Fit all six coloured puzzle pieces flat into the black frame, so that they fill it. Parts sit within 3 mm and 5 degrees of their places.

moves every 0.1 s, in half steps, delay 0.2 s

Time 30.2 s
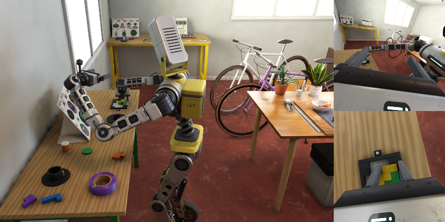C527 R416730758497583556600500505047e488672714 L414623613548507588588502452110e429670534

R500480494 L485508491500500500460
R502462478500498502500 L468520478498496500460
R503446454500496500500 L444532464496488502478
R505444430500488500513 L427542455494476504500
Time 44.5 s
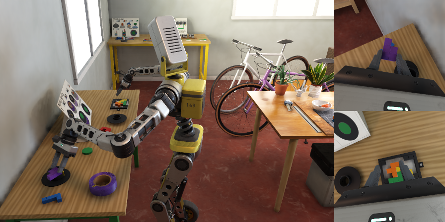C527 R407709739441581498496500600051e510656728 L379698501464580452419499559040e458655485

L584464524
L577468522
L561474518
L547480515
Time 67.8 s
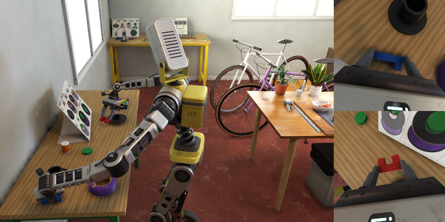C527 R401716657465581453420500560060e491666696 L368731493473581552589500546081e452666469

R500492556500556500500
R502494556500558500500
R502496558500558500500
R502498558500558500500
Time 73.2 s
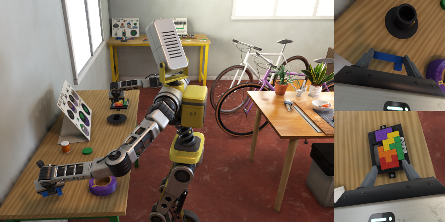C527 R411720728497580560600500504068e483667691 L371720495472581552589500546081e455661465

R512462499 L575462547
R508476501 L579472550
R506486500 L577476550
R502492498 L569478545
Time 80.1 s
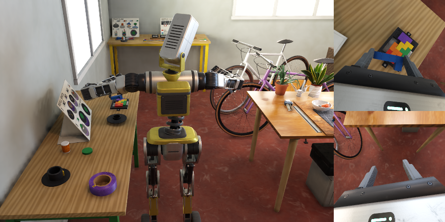C527 R623709756556581520533500406072e614662677 L405709730469581550584499554081e385665640

L484510523500444500500e544522561
L486514521500444500500e541504565
L488516521500444500500e537484565
L488516521500446500500e538476563
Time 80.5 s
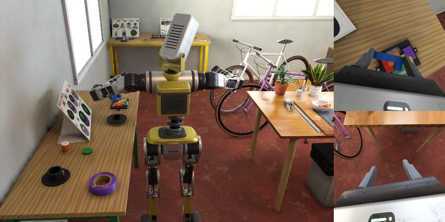C527 R623709756556581520533500406072e614662677 L401712735450581531553500585081e394672654

L489518519500450500500e540478557
L491522517500456500500e540480551
L493530516500466500500e537486541
L495536514502478500500e532494530
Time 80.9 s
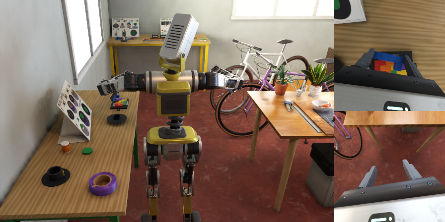C527 R623709756556581520533500406072e614662677 L398715740442581508514500599081e403668668

L497530508502490500500e519500515
L498520502e507500509
L500510500500500500500
hold
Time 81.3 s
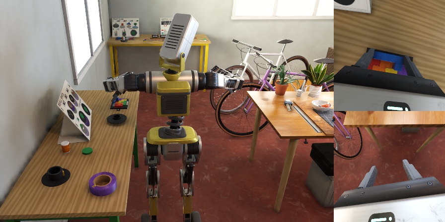C527 R623709756556581520533500406072e614662677 L397722742441581497495500600081e410666675

L500500500
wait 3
L500502500
L500504500
L500506500
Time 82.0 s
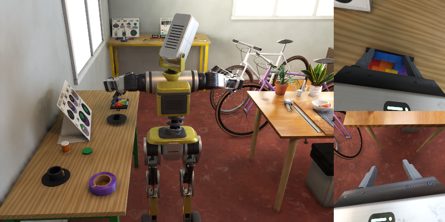C527 R623709756556581520533500406072e614662677 L397724742441581497495500600081e410666676

L500508500
L500510500
L500512500
L500512500
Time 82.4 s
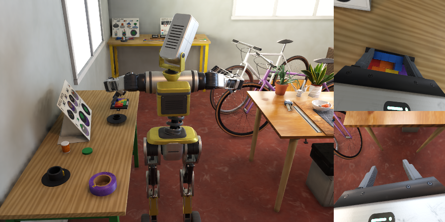C527 R623709756556581520533500406072e614662677 L397725742441581497495500600081e411666676

L500510500
L500510500
L502510500
L500512500
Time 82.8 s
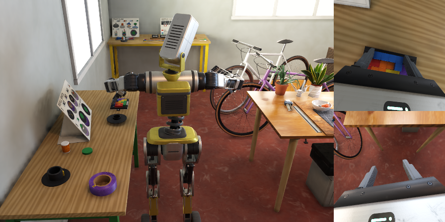C527 R623709756556581520533500406072e614662677 L397727742441581497495500600081e412667676

L500512500
L500508500
hold
hold
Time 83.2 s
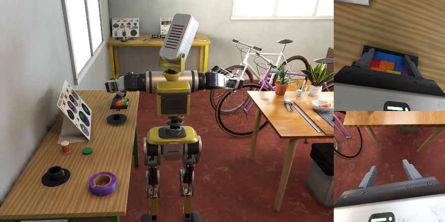C527 R623709756556581520533500406072e614662677 L397730742441581497495500600081e412668676

hold
L500502500498500500514
L500502500498500500508
hold
hold
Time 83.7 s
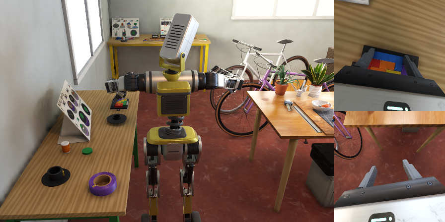C527 R623709756556581520533500406072e614662677 L397730742441581497495500600091e413668676

L502494500
L506486500
L508470495
L511452485500504500500
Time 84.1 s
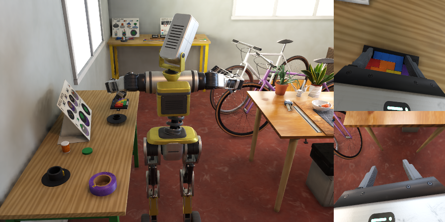C527 R623709756556581520533500406072e614662677 L397730743441581497496500600089e413668676

L510442469500512500500
L504440450500518500500
L496446442500520500504
L494456441500518500500
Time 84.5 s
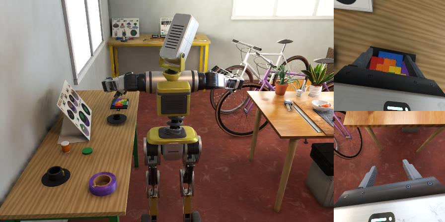C527 R623709756556581520533500406072e614662677 L400720739441581500500500600089e406665672

L494464449498514500500
L495472460498508500500
L496480472500504500500
L497488482
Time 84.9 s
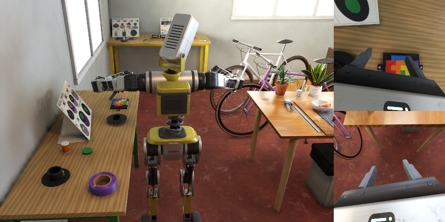C527 R623709756556581520533500406072e614662677 L399711728441581508513500599093e394661661

L499494490
L498498496
hold
hold
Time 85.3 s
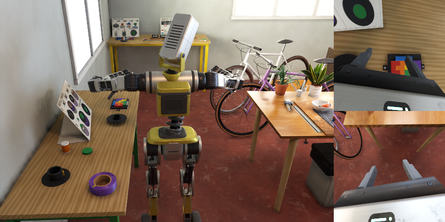C527 R623709756556581520533500406072e614662677 L398707722441580510516500599093e390659657

hold
hold
hold
hold
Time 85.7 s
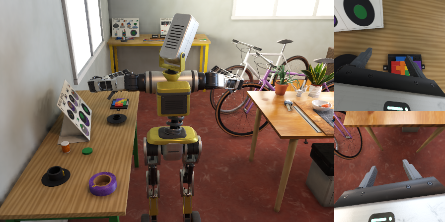C527 R623709756556581520533500406072e614662677 L398707722441581509516500599093e390659657

hold
hold
hold
hold
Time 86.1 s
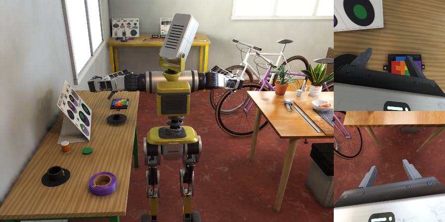C527 R623709756556581520533500406072e614662677 L398707722441581509515500599093e390659657

done
